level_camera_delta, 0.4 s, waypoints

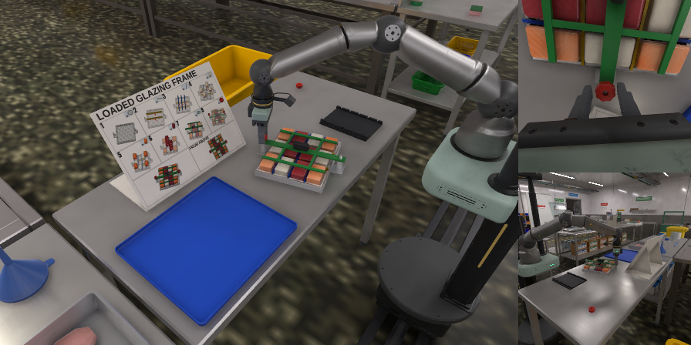R 5 684 981, 0 100 0, -19 0 -98, 37. Base. Camera 749, -1 65 76, 100 1 0

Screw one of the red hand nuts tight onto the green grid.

R500500500500500500494
